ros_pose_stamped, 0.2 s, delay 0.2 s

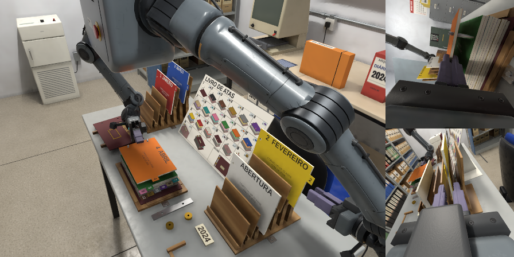R 311 -499 199, -3 99 -14, 98 0 -21, 17. L 19 90 93, -15 -99 -1, 0 1 -100, 4. Base. Camera -231 -797 773, 40 72 -57, 88 -48 0
right_pose: {position: {x: 0.3108, y: -0.4988, z: 0.1994}, orientation: {x: -0.581, y: -0.482, z: -0.405, w: 0.516}}
right_gripper: {position: 0.0171}
left_pose: {position: {x: 0.0192, y: 0.0897, z: 0.0928}, orientation: {x: -0.051, y: -0.709, z: 0.701, w: 0.052}}
left_gripper: {position: 0.0044}
base: {forward: 0.0000, left: 0.0000, turn_left: 0.000}

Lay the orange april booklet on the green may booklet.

right_pose: {position: {x: 0.3105, y: -0.4993, z: 0.1993}, orientation: {x: -0.581, y: -0.482, z: -0.405, w: 0.516}}
left_pose: {position: {x: 0.0201, y: 0.0892, z: 0.0793}, orientation: {x: -0.050, y: -0.728, z: 0.682, w: 0.053}}
left_gripper: {position: 0.0195}
base: {forward: 0.0000, left: 0.0001, turn_left: 0.000}
